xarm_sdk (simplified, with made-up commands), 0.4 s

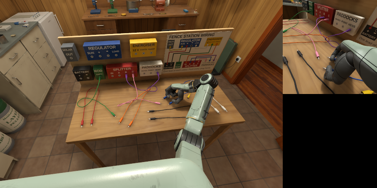R 294 582 31, -36 -18 -92, -46 89 0, 10, tips 22 36 129, 23 78 131, 8 52 89, -13 48 80. Base. Head 83 48. Camera 40 79 682, 8 66 -74, 99 -12 0
arm.set_servo_cartesian([294.3, 581.9, 31.3, 179.9, -23.8, -152.8])
arm.set_gripper_position(76)
arm.move_thumb(22.4, 35.6, 128.6)
arm.move_index(23.3, 77.7, 130.7)
arm.move_middle(8.2, 52.3, 89.3)
arm.move_ring(-13.3, 48.5, 80.0)
base.move(0.0, 0.0, 0.0)
head.move(83.2, 48.0)

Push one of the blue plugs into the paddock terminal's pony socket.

arm.set_servo_cartesian([306.8, 579.3, 27.7, 179.9, -24.0, -149.1])
arm.move_thumb(22.6, 35.0, 128.7)
arm.move_index(23.3, 78.1, 130.6)
arm.move_middle(8.2, 52.3, 89.5)
arm.move_ring(-13.3, 48.5, 79.7)
